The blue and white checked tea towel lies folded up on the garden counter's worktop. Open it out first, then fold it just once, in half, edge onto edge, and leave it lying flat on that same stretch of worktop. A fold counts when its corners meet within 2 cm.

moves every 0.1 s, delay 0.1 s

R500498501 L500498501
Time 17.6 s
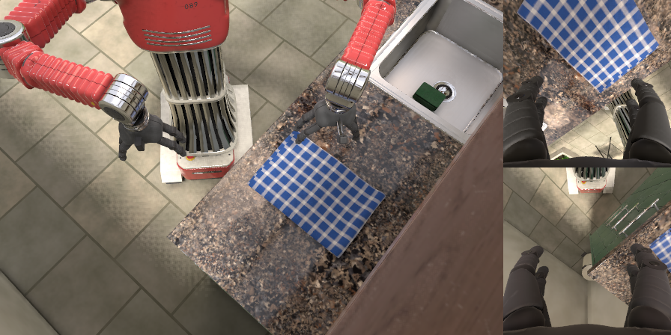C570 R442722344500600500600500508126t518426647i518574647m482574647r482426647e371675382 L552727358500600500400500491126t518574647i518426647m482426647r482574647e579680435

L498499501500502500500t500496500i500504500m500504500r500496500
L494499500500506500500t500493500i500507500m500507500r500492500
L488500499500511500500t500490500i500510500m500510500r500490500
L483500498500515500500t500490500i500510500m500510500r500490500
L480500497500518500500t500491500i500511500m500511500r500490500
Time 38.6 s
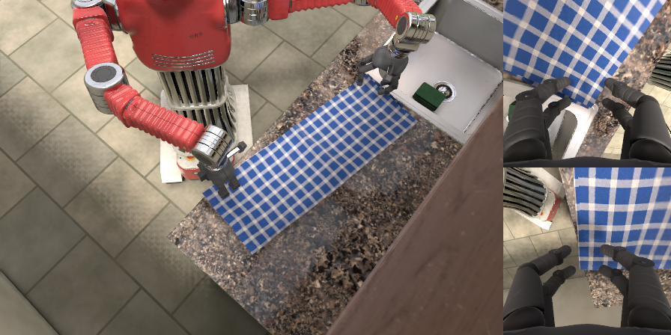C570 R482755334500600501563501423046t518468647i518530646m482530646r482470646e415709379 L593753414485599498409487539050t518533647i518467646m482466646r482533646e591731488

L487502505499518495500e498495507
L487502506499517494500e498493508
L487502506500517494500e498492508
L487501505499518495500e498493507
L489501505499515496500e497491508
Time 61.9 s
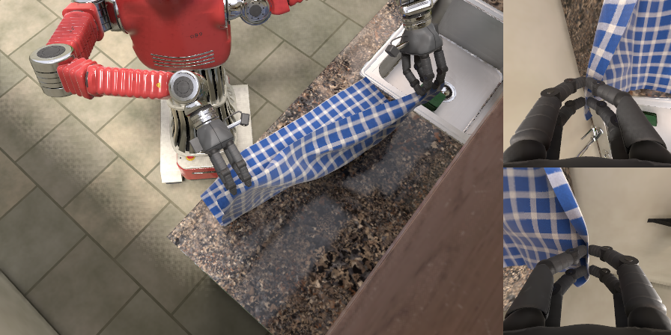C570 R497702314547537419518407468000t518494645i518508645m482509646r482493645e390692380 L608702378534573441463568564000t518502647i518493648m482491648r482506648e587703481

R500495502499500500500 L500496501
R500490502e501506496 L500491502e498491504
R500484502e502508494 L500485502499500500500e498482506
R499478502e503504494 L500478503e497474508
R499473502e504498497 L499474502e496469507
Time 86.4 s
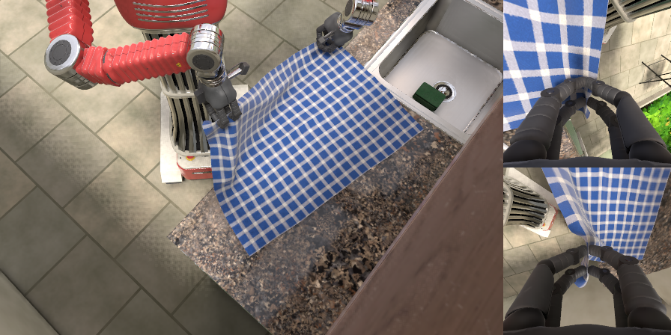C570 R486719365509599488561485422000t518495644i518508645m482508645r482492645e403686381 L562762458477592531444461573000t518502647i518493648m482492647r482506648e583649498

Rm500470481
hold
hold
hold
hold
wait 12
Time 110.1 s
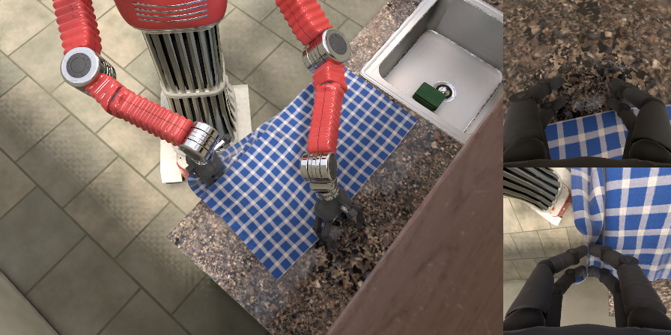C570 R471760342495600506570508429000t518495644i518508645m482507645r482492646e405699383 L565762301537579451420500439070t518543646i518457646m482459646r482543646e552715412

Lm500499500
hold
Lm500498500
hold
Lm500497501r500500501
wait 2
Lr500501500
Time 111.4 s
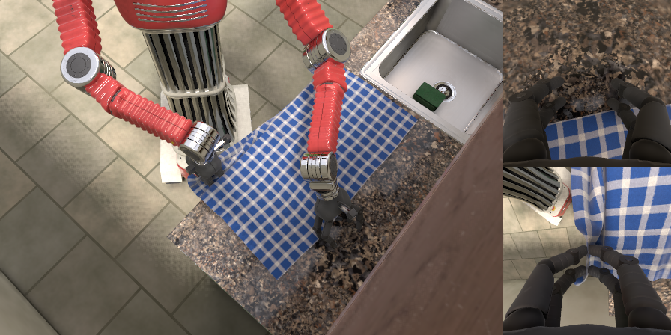C570 R471760342495600506570508429000t518495644i518508645m482507645r482492646e405699383 L565762301537579451420500439070t518543646i518457646m482457647r482543647e552715412

R500495501 L500492503
R501492501 L499482505m500498500r500501500
R502488503 L501474516503499503500m500501500
R503487505 L506474529506497506500r500499500
R505487507 L513482541509496508500r500499500
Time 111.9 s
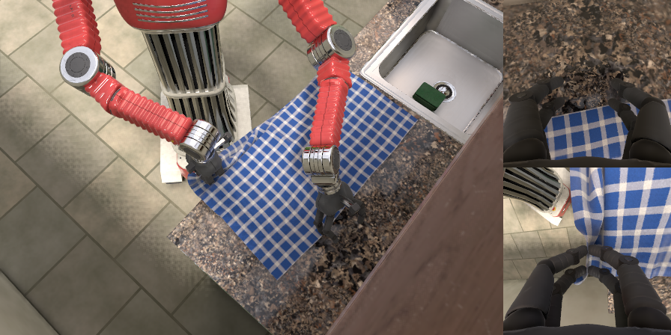C570 R471757343495600506570508429000t518495644i518508645m482507645r482492646e405698383 L566756306535581454421500439070t518543646i518457646m482456647r482544647e555713413

R507489508 L516489548511495510500
R507489508 L517492552512495511500
R507489508 L516493552512495511500
R506490508 L517495553512495511500
R506491508 L516498552512495511500
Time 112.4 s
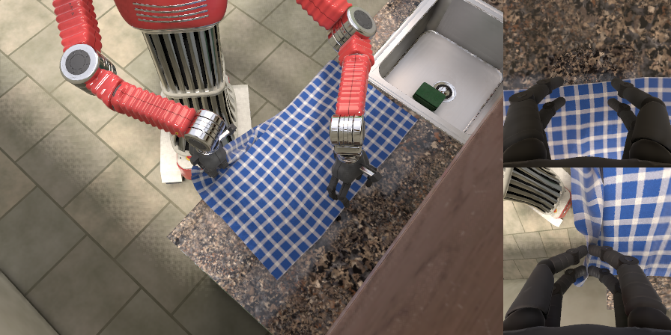C570 R475752346495600506570508429000t518495644i518508645m482507645r482492646e406696383 L573752330524593472427498432070t518543646i518457646m482457647r482543647e569710426

R505492506 L516502553511496510500
R505493505 L516505553511496509500e519499532
R504493505 L516506554511496509500
R504493506 L515507552510496509500
R503494505 L513511547509496509500
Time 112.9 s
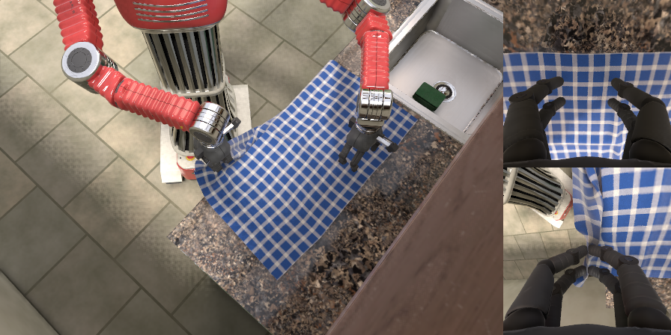C570 R477749349495600506570508429000t518495644i518508645m482507645r482492646e408694383 L581754360508599492433499426070t518543646i518457646m482457647r482543647e582708445

R504494505 L512516542508496508500
R503496504 L508520528506497505500
R502497503 L503520513
L500514504
hold
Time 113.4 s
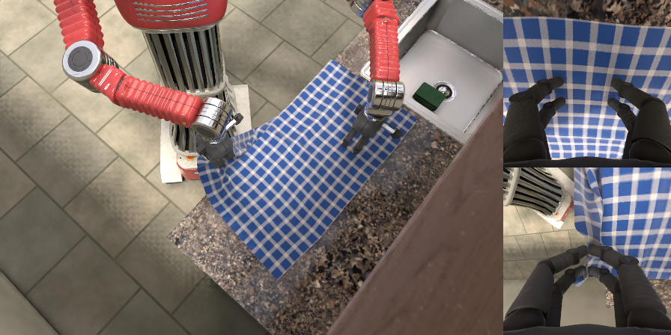C570 R479747350495600506570508429000t518495644i518508645m482507645r482492646e408694383 L584764372500600500436500423070t518543646i518457646m482457647r482543647e585707454

L500500501
hold
hold
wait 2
L500500501
L500503501
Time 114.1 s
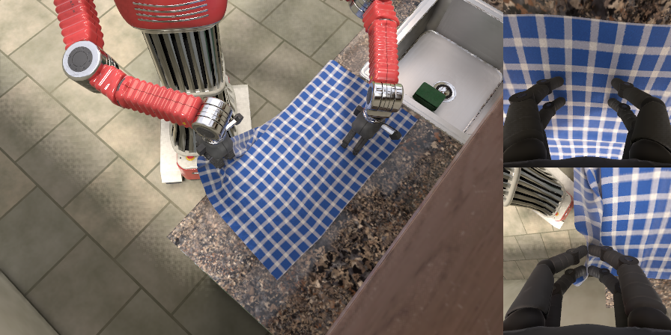C570 R479747350495600506570508429000t518495644i518508645m482507645r482492646e408694383 L584764372500600500436500423070t518543646i518457646m482457647r482543647e585707454

L500504501
L500502500
L500502501
hold
Lr500501500
Lm500501500
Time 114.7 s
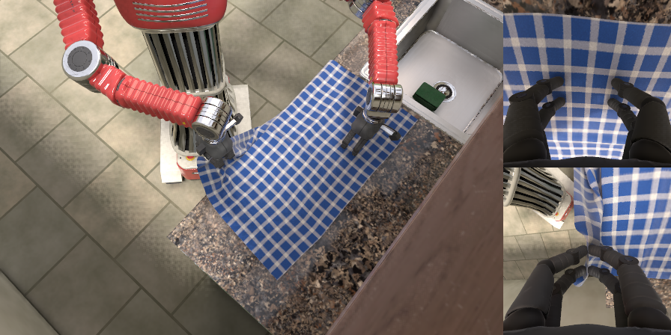C570 R479747351495600506570508429000t518495644i518508645m482507645r482492646e408694383 L584765372500600500436500424070t518543646i518457646m482457646r482543646e585708454

L500501501
hold
Lm500501500
hold
Li500500501
L501501499
L504501496500501500500
L508502492
L512502487500502500500r500500501
L514501484500503500500
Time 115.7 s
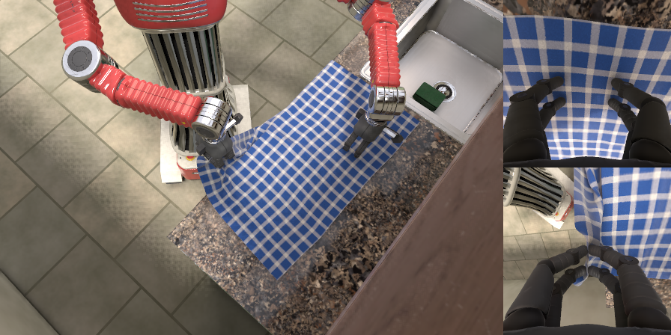C570 R479747351495600506570508429000t518495644i518508645m482507645r482492646e408694383 L586765369500600500435501424071t518543646i518457647m482457646r482543646e583709451

L515501481500503500500
L515502481500503500500i500501500
L515502482499503500500
L516502482499503500500
L516501482500503499500
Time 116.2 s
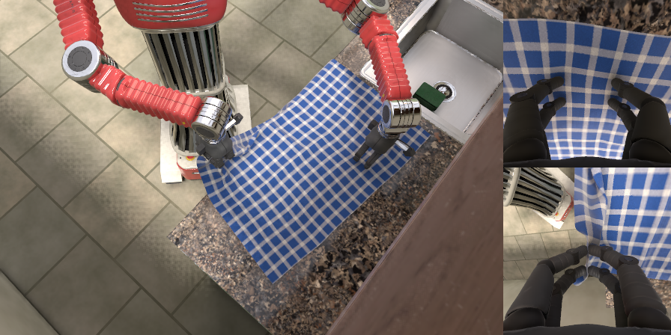C570 R479747351495600506570508429000t518495644i518508645m482507645r482492646e408694383 L593765361500600500431500428070t518543646i518457647m482457646r482543647e580709442

L515501482500503499500
L515501482500503500500
L516502482499503500500
L516502482499503499500
L514501484500503499500r500500499
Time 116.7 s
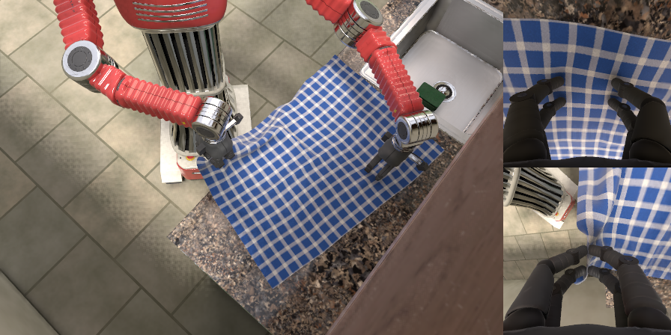C570 R479747351495600506570508429000t518495644i518508645m482507645r482492646e408694383 L602765350499600500427500432070t518543646i518458646m482457646r482543647e571706426

L511501487
L508501491i500499500
L505501496499501499500
hold
hold
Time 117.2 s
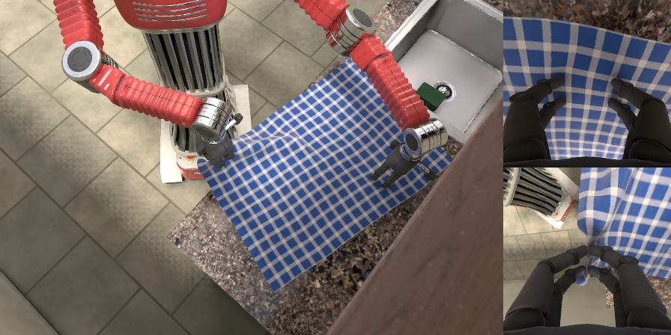C570 R479747351495600506570508429000t518495644i518508645m482507645r482492646e408694383 L605765346500600500426500433070t518543646i518457646m482458646r482543646e566702418

Lm500499500
Li500499501r500500501
hold
Lm500499501
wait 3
Li500499500
hold
Lm500500499
